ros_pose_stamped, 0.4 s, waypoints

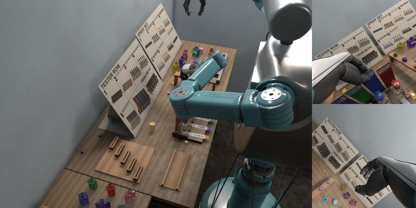R 466 -401 398, 0 0 -100, 98 18 0, 36, tips 14 22 125, 24 73 126, 6 72 126. L 403 -149 177, 9 -22 -97, -100 0 -9, 0, tips 16 -41 124, 24 -54 125, 6 -53 125. Base. Camera 148 934 1030, 27 -69 -67, -93 -36 0
right_pose: {position: {x: 0.4655, y: -0.4010, z: 0.3975}, orientation: {x: -0.641, y: -0.768, z: -0.001, w: 0.000}}
right_gripper: {position: 0.0355}
right_thumb: {thumb_x: 0.0144, thumb_y: 0.0218, thumb_z: 0.1248}
right_index: {index_x: 0.0243, index_y: 0.0726, index_z: 0.1256}
right_middle: {middle_x: 0.0059, middle_y: 0.0720, middle_z: 0.1257}
left_pose: {position: {x: 0.4030, y: -0.1485, z: 0.1772}, orientation: {x: 0.698, y: -0.706, z: 0.112, w: 0.047}}
left_gripper: {position: 0.0000}
left_thumb: {thumb_x: 0.0158, thumb_y: -0.0406, thumb_z: 0.1244}
left_index: {index_x: 0.0237, index_y: -0.0540, index_z: 0.1253}
left_middle: {middle_x: 0.0062, middle_y: -0.0531, middle_z: 0.1254}
base: {forward: 0.0000, left: 0.0000, turn_left: 0.000}

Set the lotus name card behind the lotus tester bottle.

right_pose: {position: {x: 0.4653, y: -0.4008, z: 0.3976}, orientation: {x: -0.641, y: -0.768, z: -0.001, w: 0.000}}
right_gripper: {position: 0.0357}
right_thumb: {thumb_x: 0.0145, thumb_y: 0.0215, thumb_z: 0.1248}
right_index: {index_x: 0.0242, index_y: 0.0721, index_z: 0.1256}
right_middle: {middle_x: 0.0059, middle_y: 0.0721, middle_z: 0.1257}
left_pose: {position: {x: 0.4026, y: -0.1473, z: 0.1755}, orientation: {x: 0.698, y: -0.706, z: 0.112, w: 0.046}}
left_thumb: {thumb_x: 0.0170, thumb_y: -0.0483, thumb_z: 0.1220}
left_index: {index_x: 0.0235, index_y: -0.0514, index_z: 0.1238}
left_middle: {middle_x: 0.0061, middle_y: -0.0492, middle_z: 0.1234}
